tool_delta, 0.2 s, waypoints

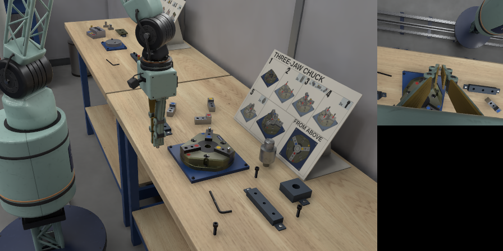R -79 636 1027, 0 100 0, -40 0 91, 8. Base. Camera 717, 1 50 87, 100 -3 0

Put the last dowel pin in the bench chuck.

R437449468500500500492 B500500500
